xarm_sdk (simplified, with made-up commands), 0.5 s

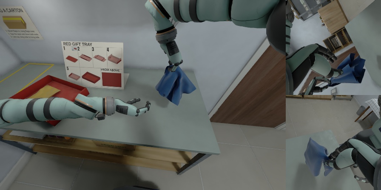R 570 -44 1066, 42 -1 -91, -79 -50 -36, 0, tips 16 27 105, 17 41 105, 2 38 105. L 451 62 973, 81 -48 -33, 49 87 -4, 30, tips 13 -18 105, 18 -60 106, 4 -61 105. Base. Head 8 36. Camera 178 14 1313, 67 11 -73, 14 -99 -2
right.set_servo_cartesian([569.9, -44.3, 1066.0, -158.2, -12.6, -62.4])
right.set_gripper_position(0)
right.move_thumb(16.1, 27.3, 105.3)
right.move_index(17.1, 41.2, 105.2)
right.move_middle(2.4, 37.7, 104.8)
left.set_servo_cartesian([450.9, 61.7, 972.8, -173.9, 70.5, 156.2])
left.set_gripper_position(317)
left.move_thumb(12.9, -18.0, 104.8)
left.move_index(17.6, -60.2, 105.7)
left.move_middle(3.5, -61.1, 105.1)
base.move(0.0, 0.0, 0.0)
head.move(7.9, 36.1)

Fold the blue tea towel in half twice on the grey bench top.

right.set_servo_cartesian([569.9, -44.2, 1066.2, -158.2, -12.6, -62.4])
right.move_thumb(14.4, 50.3, 96.4)
right.move_index(16.0, 26.8, 98.4)
right.move_middle(3.9, 32.1, 101.8)
left.set_servo_cartesian([468.6, 70.1, 976.0, -142.7, 57.0, 186.1])
left.set_gripper_position(299)
left.move_thumb(12.9, -19.4, 104.8)
left.move_index(17.7, -60.0, 105.7)
left.move_middle(3.5, -60.6, 105.1)
base.move(0.0, -0.1, 0.0)
